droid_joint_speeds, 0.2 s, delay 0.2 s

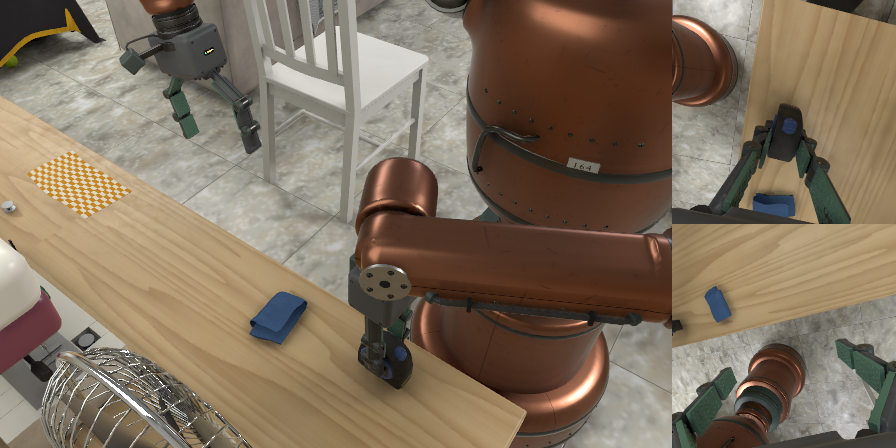R joints 40 100 -18 118 116 -86 36, 501 -418 921, 0 24 -97, 0 -97 -24, 138. L joints 95 32 -76 76 -89 87 -29, 600 -35 808, 0 0 -100, 100 -5 0, 31. Torso joints 256. Camera 971 173 1466, -56 -43 -71, -61 80 -1

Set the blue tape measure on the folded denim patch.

[-0.01, 0.01, 0.00, 0.01, 0.01, 0.01, 0.00, 0.00, 0.04, -0.10, 0.01, -0.09, 0.00, 0.01, -0.37, 0.81, 0.000]
